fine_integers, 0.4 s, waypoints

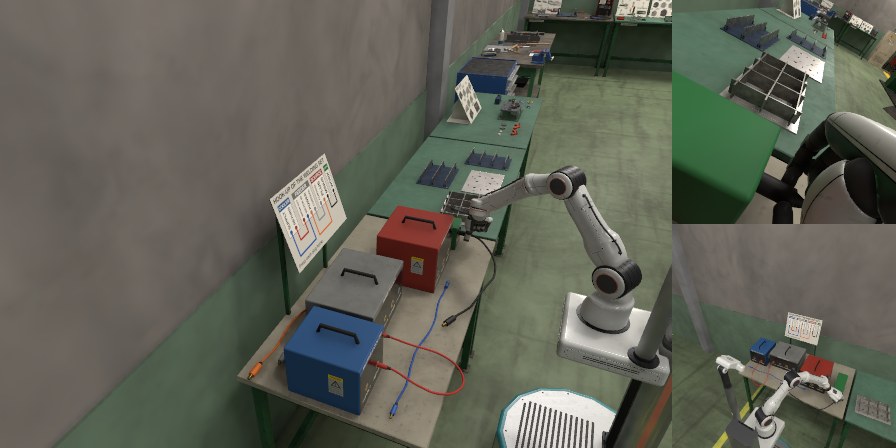R 632 -414 60, 17 -3 -99, -1 -100 3, 6, tips 23 46 153, 26 84 156, 9 64 89, -15 61 79, -31 60 72. Base. Camera 305 1560 1318, 39 -76 -52, -90 -44 -3
63210,-41377,6000,30969,-97,2586,648,2257,4617,15329,2559,8392,15623,934,6399,8880,-1464,6101,7950,-3120,5977,7200,0,0,0

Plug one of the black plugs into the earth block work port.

63124,-41396,6055,30974,-101,2557,998,2240,4337,15321,2542,8643,15623,938,6413,8838,-1499,6145,7933,-3033,5936,7191,-3,7,-2
